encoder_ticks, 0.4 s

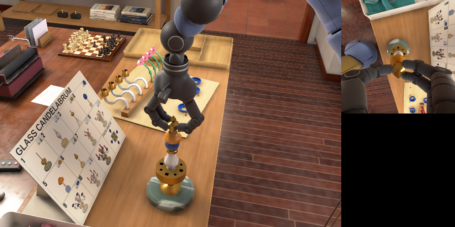R joints -19 135 19 123 -59 31 -158, 601 -422 267, 0 0 -100, 58 -81 0, 19, tips 0 -24 158, 15 17 160, -15 18 160. Torso joints 579. Base. Camera 961 223 861, -38 -71 -59, -89 46 3
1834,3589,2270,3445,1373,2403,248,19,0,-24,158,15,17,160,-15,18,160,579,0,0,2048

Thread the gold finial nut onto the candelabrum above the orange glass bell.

1828,3586,2267,3450,1378,2392,251,4,0,-17,155,15,12,157,-15,13,158,579,0,0,2048
